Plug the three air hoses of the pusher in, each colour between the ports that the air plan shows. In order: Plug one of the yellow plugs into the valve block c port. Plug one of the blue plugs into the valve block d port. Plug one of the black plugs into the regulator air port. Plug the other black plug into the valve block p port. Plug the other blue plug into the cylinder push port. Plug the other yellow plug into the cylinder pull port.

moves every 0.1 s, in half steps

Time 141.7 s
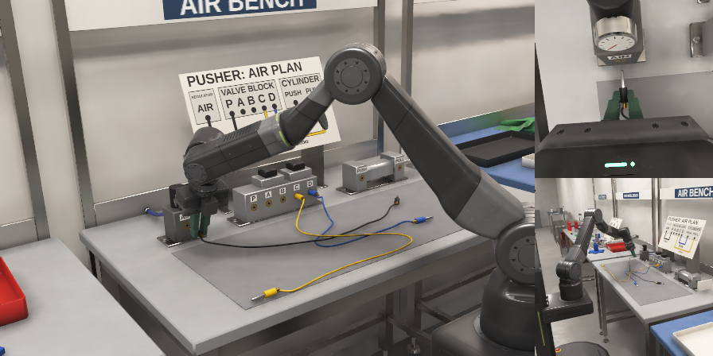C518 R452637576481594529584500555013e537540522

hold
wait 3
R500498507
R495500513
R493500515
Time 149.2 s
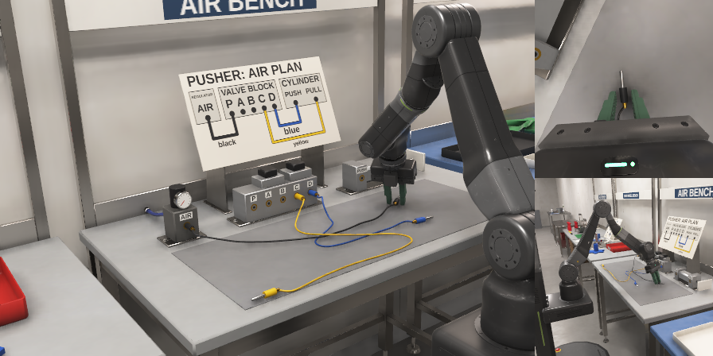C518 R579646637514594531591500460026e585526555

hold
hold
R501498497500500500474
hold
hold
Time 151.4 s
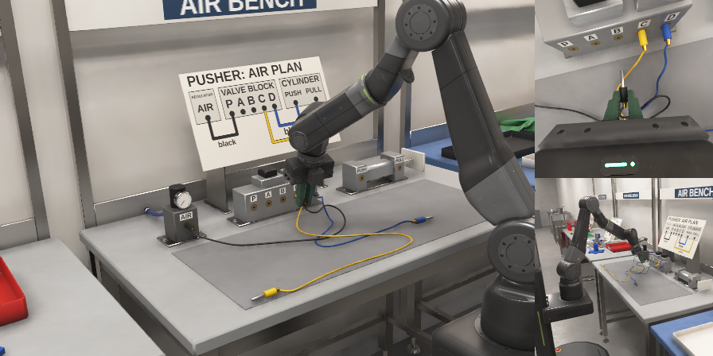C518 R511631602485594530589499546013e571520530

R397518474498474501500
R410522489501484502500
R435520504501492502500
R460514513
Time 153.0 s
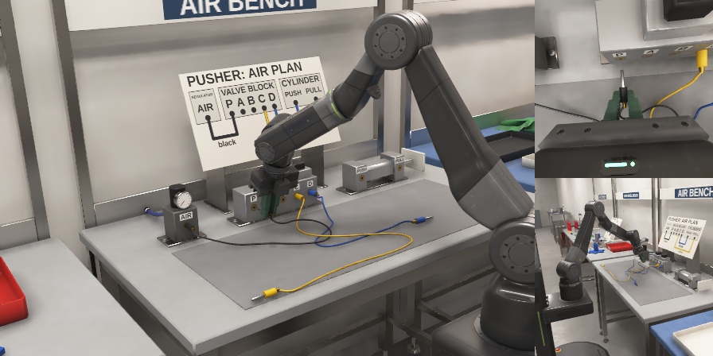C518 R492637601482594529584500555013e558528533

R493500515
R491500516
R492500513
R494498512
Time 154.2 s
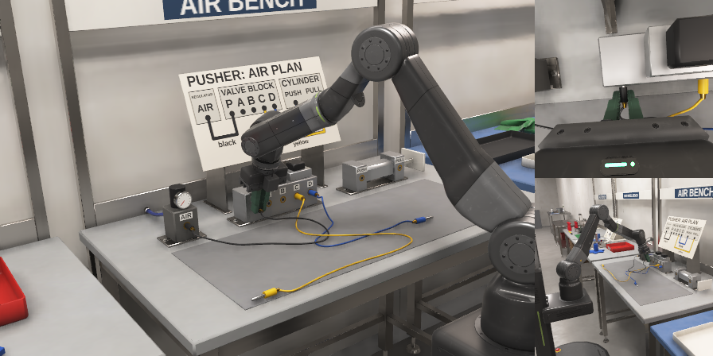C518 R486637611482594528584500555013e552534539

R495500513
R495498511
hold
hold
R499500503
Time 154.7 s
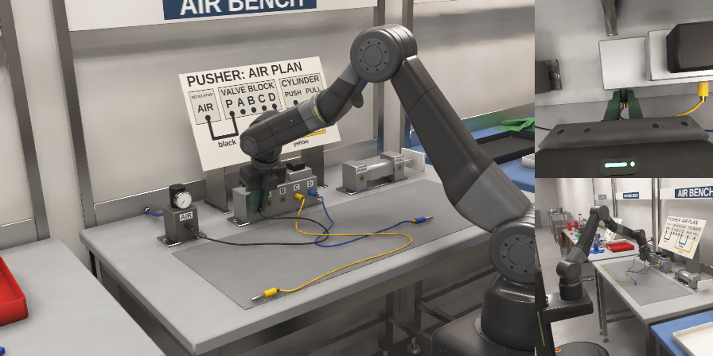C518 R486637612482594528584500555013e552534540

R505500497
hold
R505498497
hold
hold
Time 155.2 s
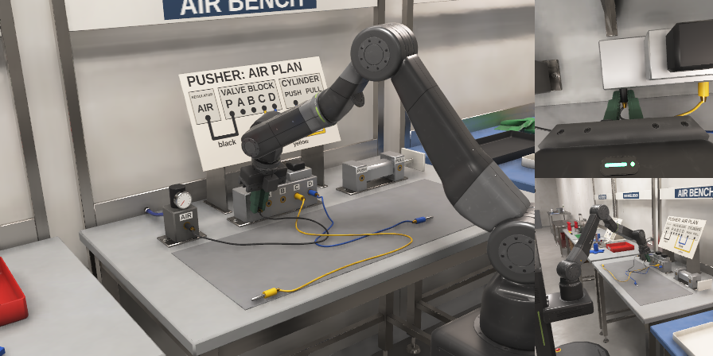C518 R486637612481594529583500555013e553533539

R505498497500500500513
hold
hold
hold
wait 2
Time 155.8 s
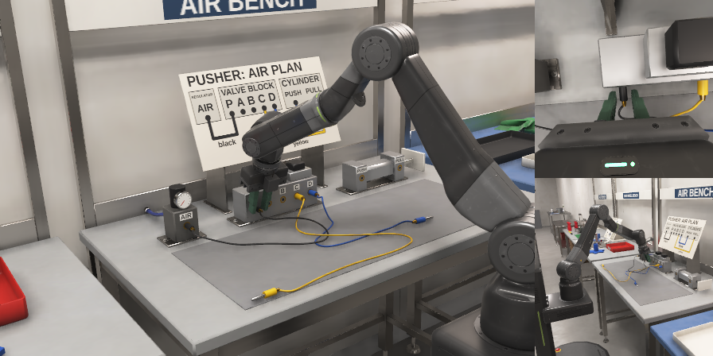C518 R486637611481594529583500555026e553533539

hold
hold
hold
R522476492500502500500
R543456485500508500500
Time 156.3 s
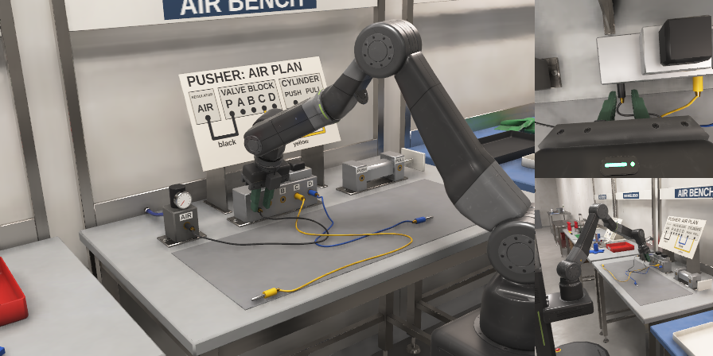C518 R488635611482594529584500555026e554532538

R575454482500522500500
R603466484500536500500
R615476486500548500500
R612486490500554500500
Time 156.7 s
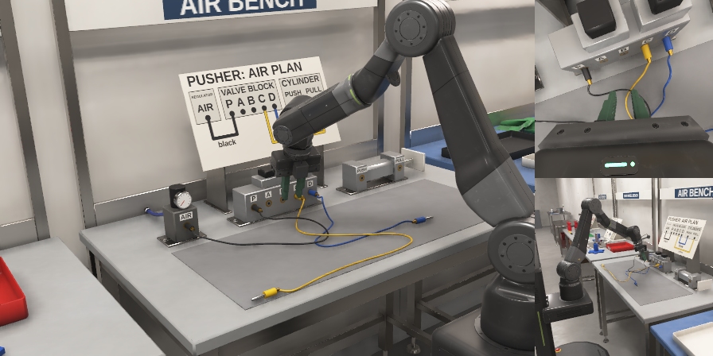C518 R511627607491594533596500527026e567522532

R608494494499558498500
R606498495499560498500
R603500494500560500500
R602500493500560500500
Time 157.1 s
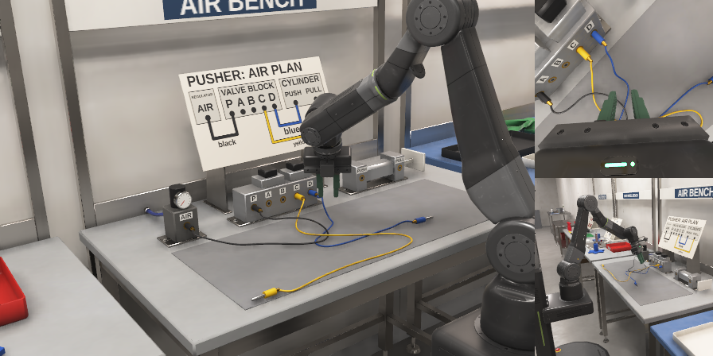C518 R533627606506594533598500482026e576518529

R600504494499560498500
R601506495499560498500
R601508495502560499500
R603508494502560499500
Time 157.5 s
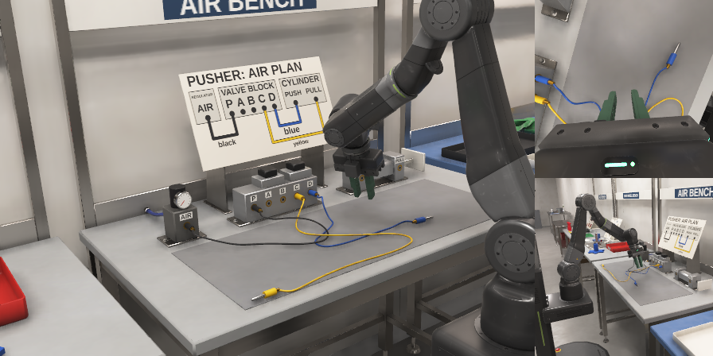C518 R556629605520594527580500440026e582516529

R608512494500556500500
R609518493499552498500
R602520493499546498500
R589522495502536499500
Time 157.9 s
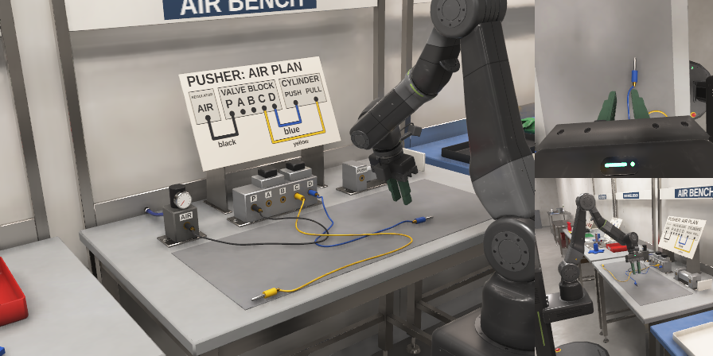C518 R578633603529594517552500415026e588515531

R567520495502522499500
R545516495499510498500
R524508496
hold
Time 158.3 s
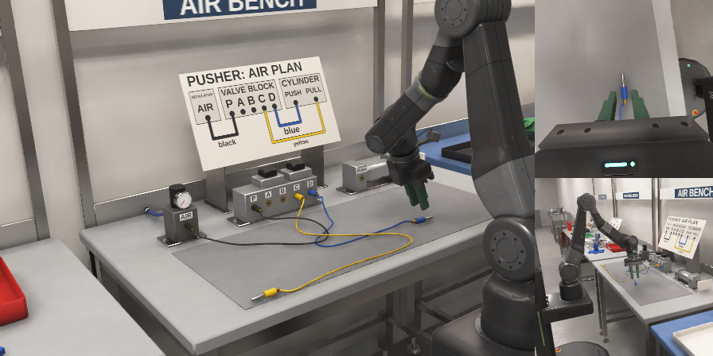C518 R587636602530594515546499411026e590515533

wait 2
R500500500
hold
R500500500
R499500498
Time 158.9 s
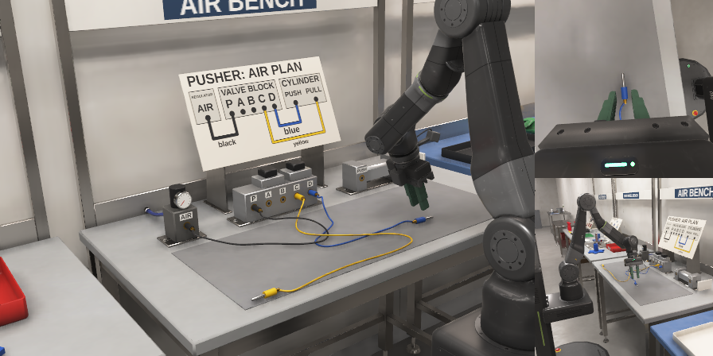C518 R587636603530594515546499411026e590515533

R499500498
hold
hold
R502510499
R502522499
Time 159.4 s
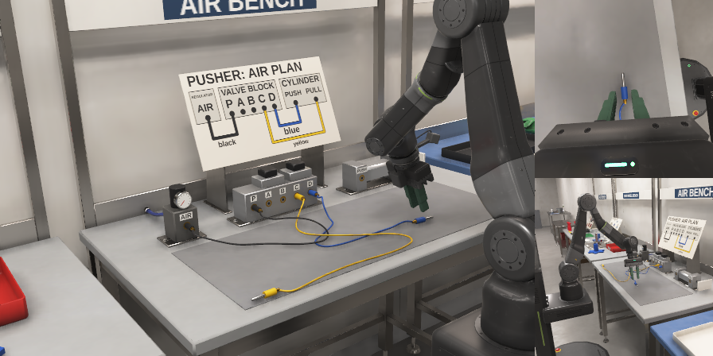C518 R587638603530594515546499411026e589516534

R502528499
R502530499
R501526497503500501500
R501522497
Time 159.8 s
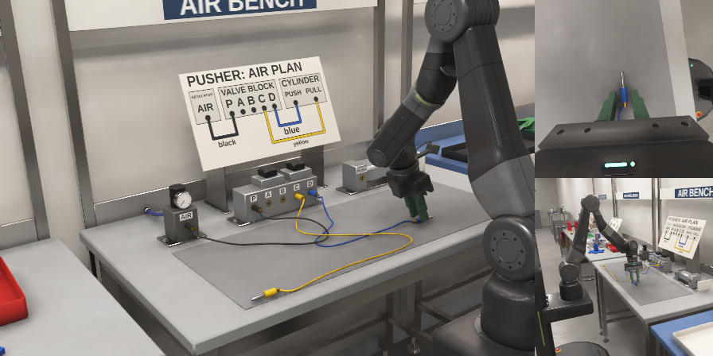C518 R587644602530594516546500411026e587518538

R500516500
R500512500
hold
hold
R501500497500500500474
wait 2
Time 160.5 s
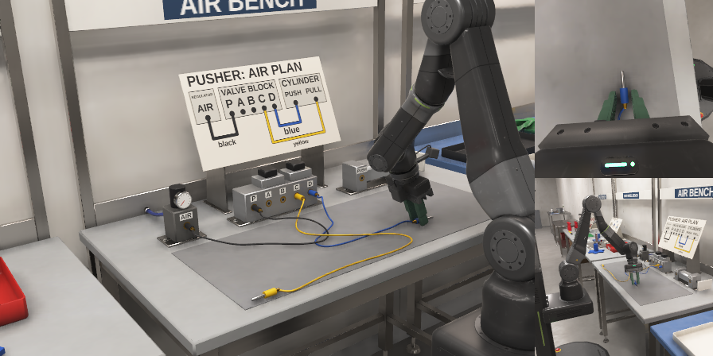C518 R586646603531594516546500411026e586519540

hold
hold
R502500499
hold
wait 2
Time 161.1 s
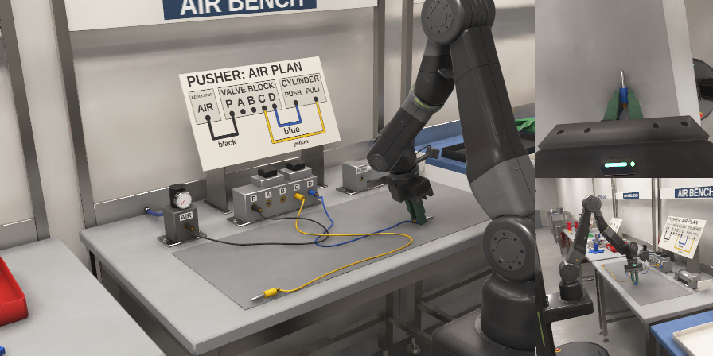C518 R586646603530594516546500411013e586519540

hold
hold
hold
R497474507500494500500
R495450518500486500500
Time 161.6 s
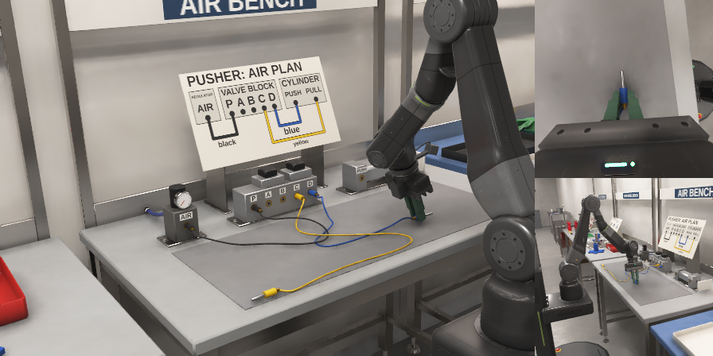C518 R586642604530594517549500413013e587518539

R491444533500466500500
R484452547500446500500
R483464553500438500500
R483476553500436500500
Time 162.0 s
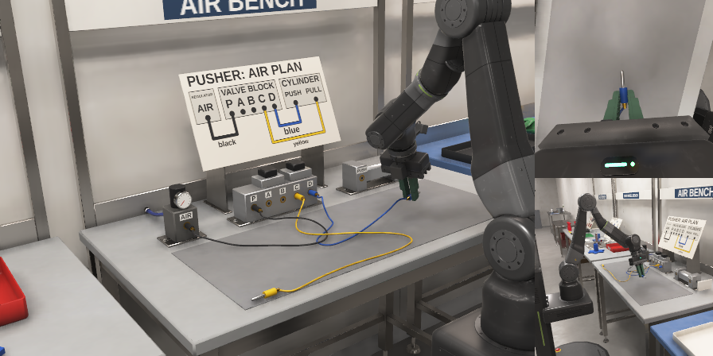C518 R583633614521594527579500439013e591516535

R485486552500434500500
R484490550501434502500
R485494549503434501500
R485496549502434499500
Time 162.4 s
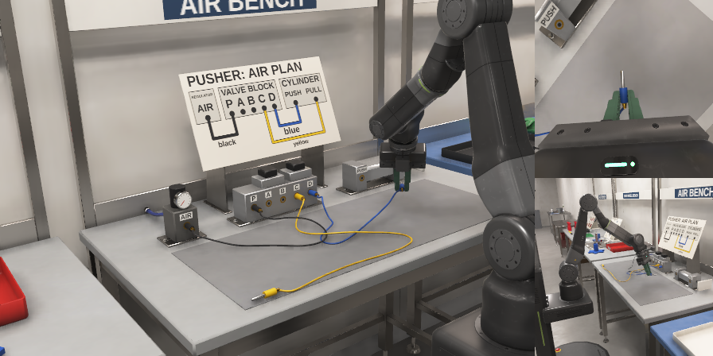C518 R579632626505594534599500485013e592516537

R484498550500434500500
R482500551500434500500
R481504557500436500500
R478508559500438500500
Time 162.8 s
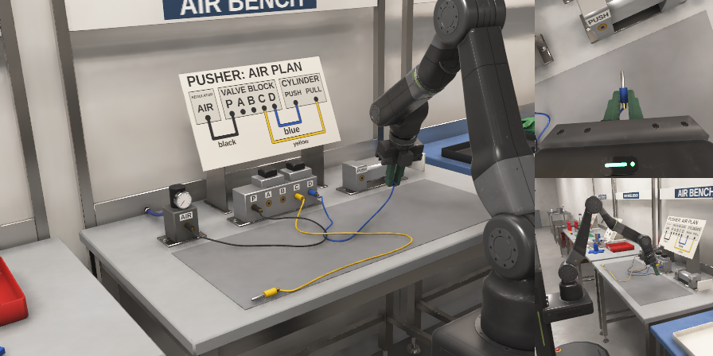C518 R576632636490594533596500528013e593520546

R474514561500448500500
R473516563503462501500
R475516551503478501500
R481512535
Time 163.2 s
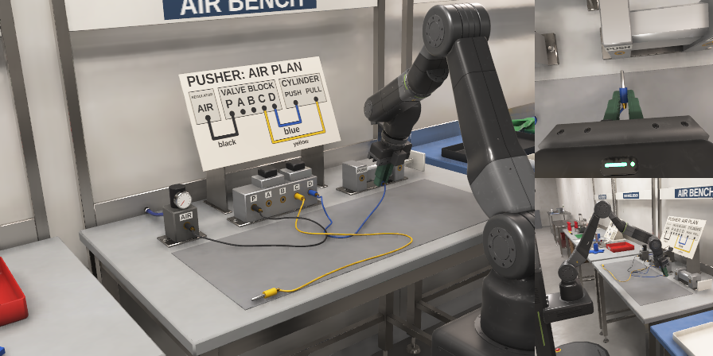C518 R570636651481594529583500555013e591527558

R488506518
hold
hold
hold
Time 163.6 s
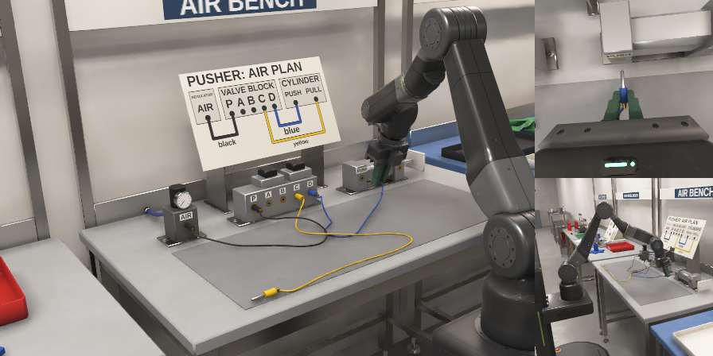C518 R569637652481594529584500555013e590528560

hold
hold
R501496497
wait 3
R493498505
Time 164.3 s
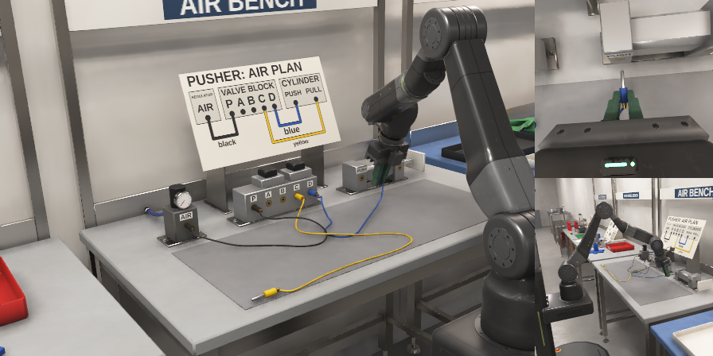C518 R568637652481594529584500555013e590528560

R489500512
R489500512
R491500511
R491498511500500500500
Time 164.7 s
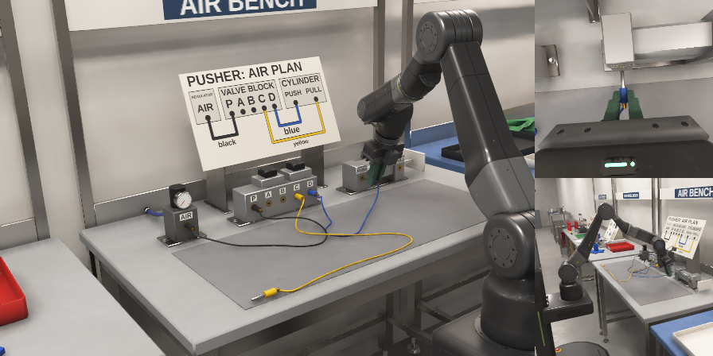C518 R566637656481594529584500555013e588530562

R492498513
R489498515
R488498518
R488498518
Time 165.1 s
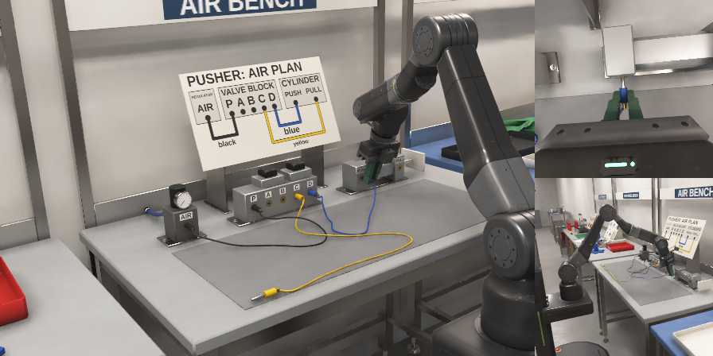C518 R564637658481594528584500555013e587532564

R485498520
R486498519
R486498519
R488498518
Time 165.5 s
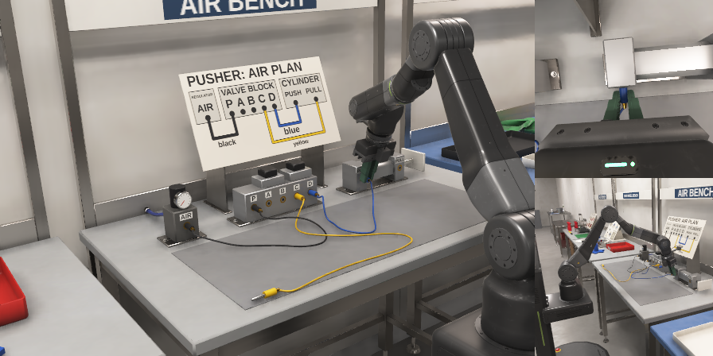C518 R562637662481594528583500555013e586534567

R492498513
hold
hold
R498498501
R502498496
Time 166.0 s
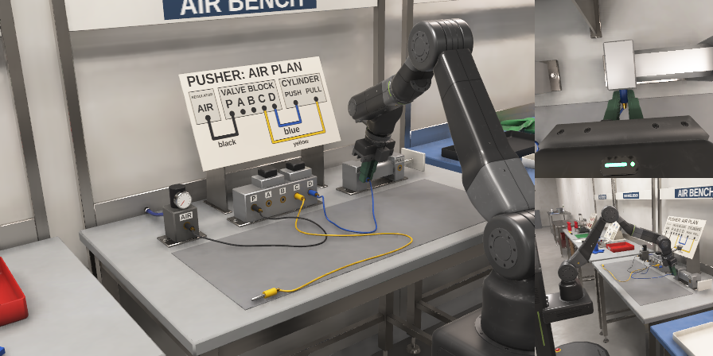C518 R562637662481594528583500555013e585535567

hold
hold
R502498496
hold
R502498496500500500513
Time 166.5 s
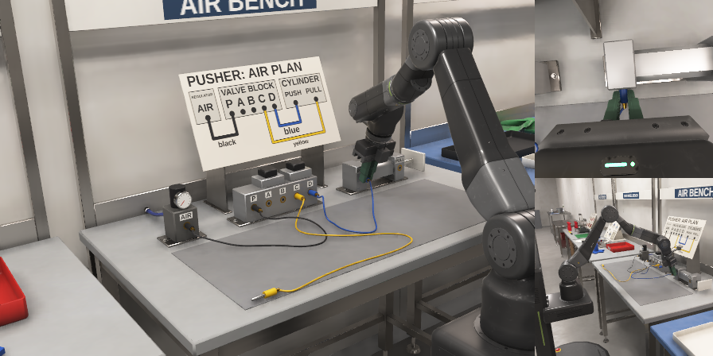C518 R562637662481594529584500555013e586534566

hold
hold
hold
hold
hold
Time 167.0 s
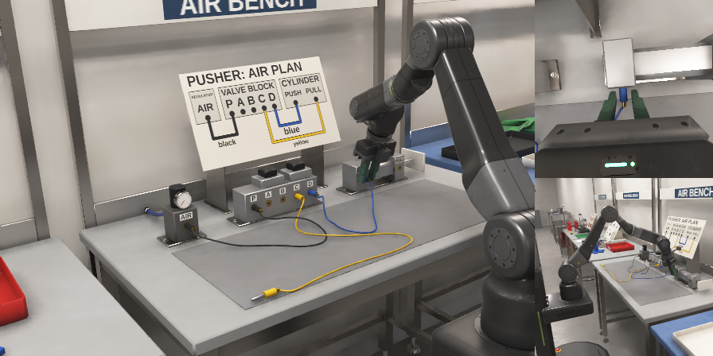C518 R562637662481594529584500555026e586534566

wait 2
R497480478
R492462457500498500500
R479458427500490500500
R466468405500480500500
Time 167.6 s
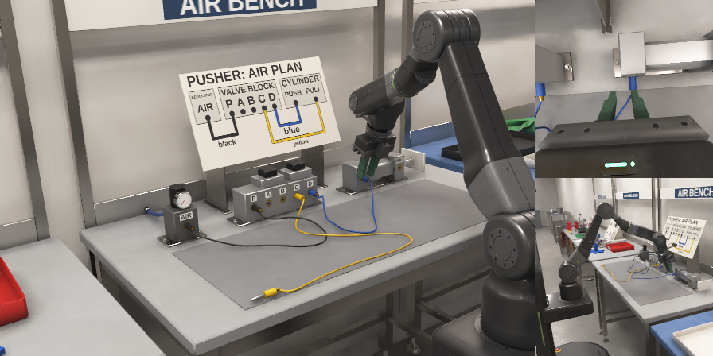C518 R560631653480594528582500558026e587528558

R455476393500474500500
R453484389499472498500
R451490390499468498500
R449492392498466501500
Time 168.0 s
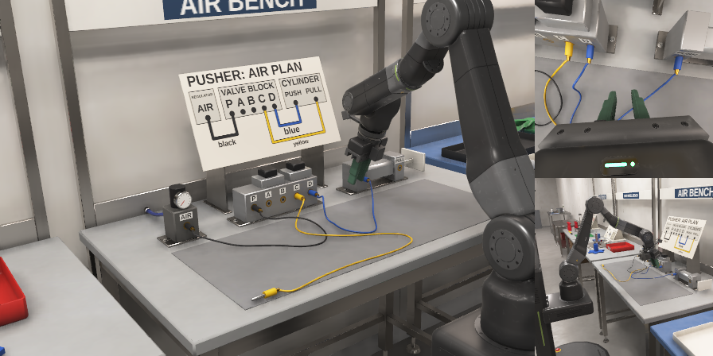C518 R549627629475594524567499574026e587519542

R448494393498464501500
R448496393498462501500
R449498392500460500500
R449500394500458500500
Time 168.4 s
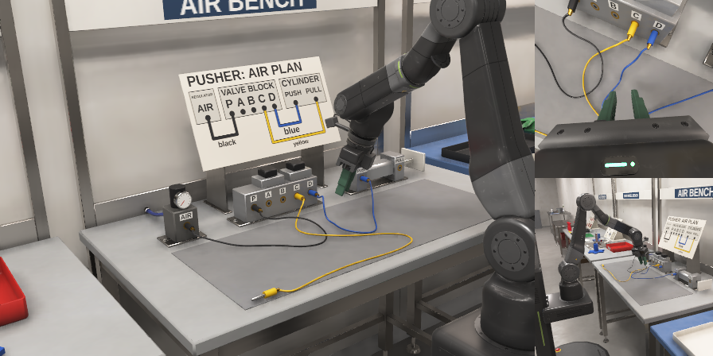C518 R538627606469594516544499590026e588515530

R449500394498458501500
R449500394497458499500
R449502394497458499500
R447504396498458501500
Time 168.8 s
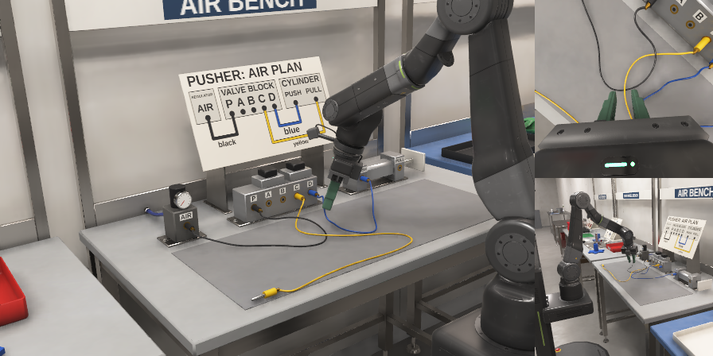C518 R526627583467594505514500599026e588513522

R447504396498458501500
R447504396498460501500
R447506396500460500500
R447508396500462500500
